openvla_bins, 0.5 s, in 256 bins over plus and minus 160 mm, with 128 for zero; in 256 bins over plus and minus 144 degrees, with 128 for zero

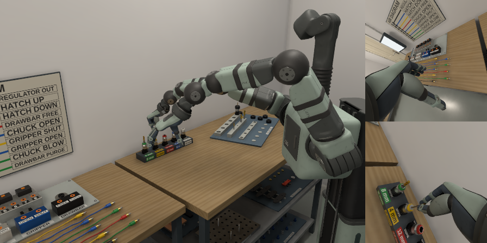R -146 42 1567, 3 94 35, -91 -12 40, 0, tips 12 30 105, 14 42 105, 5 37 59, -8 35 52. L -54 77 1016, 3 94 35, 100 -3 -1, 81, tips 13 10 103, 18 -89 104, 3 -89 105, -11 -90 102. Base. Camera 1579, -3 -94 -35

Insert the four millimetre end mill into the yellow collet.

127 129 130 128 128 128 0 128 128 128 128 128 128 128 128 128 128 128 128 128 128 128 128 128 128 255 128 128 128 128 128 128 128 128 128 128 128 128 128 128 128
